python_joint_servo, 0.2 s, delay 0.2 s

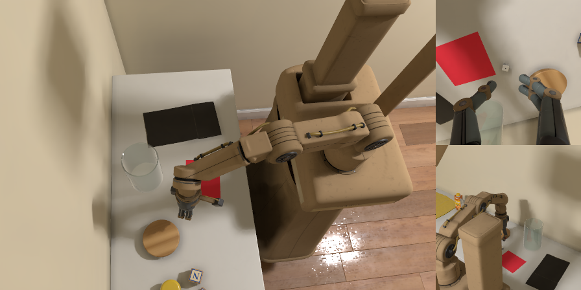R joints 81 71 49 -19 71 -81, 128 -418 886, 0 0 -100, 94 -33 0, 34, tips 0 -26 122, 10 23 123, -10 23 123. Torso joints 505. Camera 374 -426 1835, -40 10 -91, 11 99 6
arm.servo_j([1.408, 1.235, 0.859, -0.338, 1.234, -1.410])
arm.gripper.move(0.034)
arm.move_thumb(0.000, -0.026, 0.122)
arm.move_index(0.010, 0.023, 0.123)
arm.move_middle(-0.010, 0.023, 0.123)
torso.move(0.505)

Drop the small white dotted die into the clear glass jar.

arm.servo_j([1.416, 1.320, 0.832, -0.315, 1.163, -1.396])
arm.gripper.move(0.037)
arm.move_index(0.010, 0.024, 0.124)
arm.move_middle(-0.010, 0.025, 0.123)
